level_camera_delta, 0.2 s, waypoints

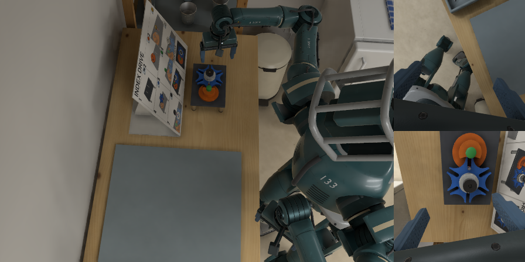R 106 1275 959, 0 100 0, -98 0 -18, 97. L 246 1172 300, 0 100 0, -76 0 64, 110. Base. Camera 1460, 2 89 46, 100 -3 0

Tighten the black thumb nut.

R524476506500500500510 L500499500 B500500500
